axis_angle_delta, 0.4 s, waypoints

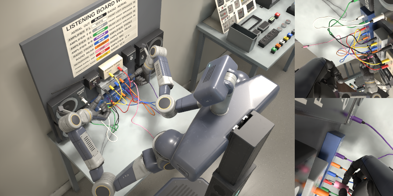R 593 -67 221, 29 87 -40, 0 -42 -91, 1, tips 18 35 106, 19 57 108, 6 45 62, -10 44 56, -22 42 50. L 476 190 412, 22 -97 13, 10 15 98, 12, tips 18 -28 106, 17 -67 108, 6 -44 74, -10 -40 66, -21 -39 59. Base. Camera -272 718 1571, 42 -45 -79, -71 -70 2

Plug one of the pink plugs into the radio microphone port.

right position: 0.3 -0.1 0.1; rotation: -0.16 0.08 0.98 0.5; gripper: 0.0; thumb: 0.2 0.7 -0.3; index: 0.1 -0.8 -0.5; middle: 0.0 0.0 0.0; ring: 0.0 0.0 0.0; little: 0.1 0.0 0.0
left position: 0.0 0.0 0.0; gripper: 1.3; thumb: -0.1 0.0 0.0; index: 0.0 0.0 0.0; middle: 0.0 0.0 0.0; ring: 0.0 0.0 0.0; little: 0.0 0.0 0.0
base: 0.0 0.0 0.0
